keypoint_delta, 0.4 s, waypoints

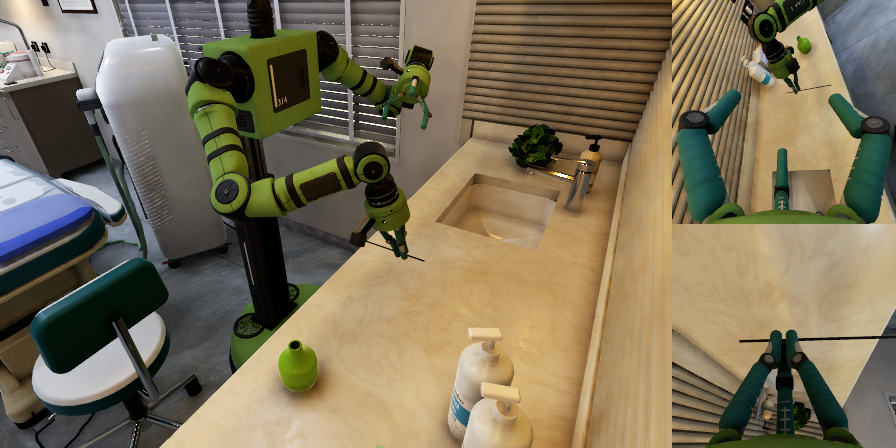R 118 526 681, 29 96 3, -92 27 27, 7. L 156 307 943, -27 36 -89, -88 27 38, 102. Camera 1474, -3 55 84, 100 5 0

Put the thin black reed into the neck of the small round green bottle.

R385452410559450429583461432 L500500500500500500500500500
